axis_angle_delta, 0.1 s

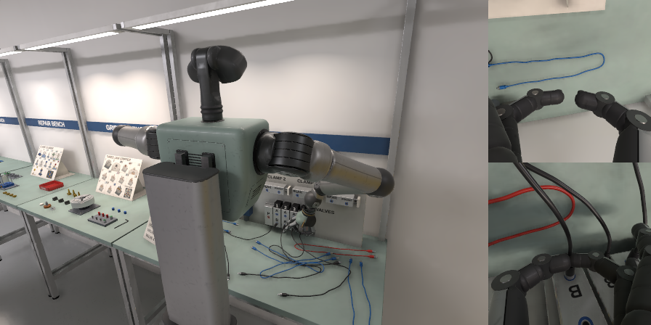R 515 -134 51, 21 28 -94, -12 96 26, 0, tips 0 -7 128, 23 77 145, 0 5 130, -23 78 145. L 455 500 204, 7 -3 -100, 34 94 0, 11, tips 0 15 129, 23 -101 130, 0 -14 131, -23 -101 130. Base. Camera -594 -458 793, 83 47 -31, 48 -88 -5

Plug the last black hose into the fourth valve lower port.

right position: 1.8 0.1 0.4; rotation: 0.19 -0.83 -0.52 1.0; thumb: 0.0 1.1 -0.7; index: 0.0 0.1 0.0; middle: 0.0 -2.0 -1.4; ring: 0.0 0.0 0.0
left position: 0.2 0.0 -0.1; rotation: -0.15 0.99 0.01 0.1; gripper: 1.1; thumb: 0.0 0.1 0.0; index: 0.0 -0.2 -0.1; middle: 0.0 0.0 0.0; ring: 0.0 -0.2 -0.1
base: 0.0 0.0 0.0
